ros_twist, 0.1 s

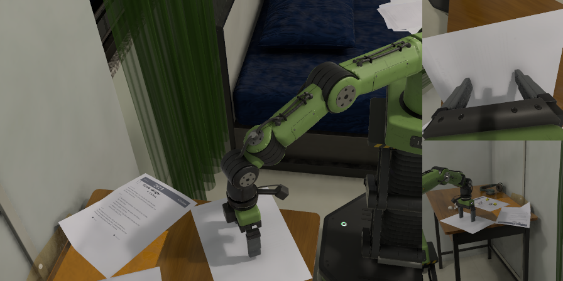R 409 -404 775, 0 0 -100, 87 49 0, 94. Camera 1195 -177 1832, -70 -25 -67, -24 97 -11

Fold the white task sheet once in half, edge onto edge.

twist: {linear: {x: -0.001, y: 0.000, z: -0.023}, angular: {x: 0.00, y: 0.00, z: 0.00}}
gripper: {position: 0.094}
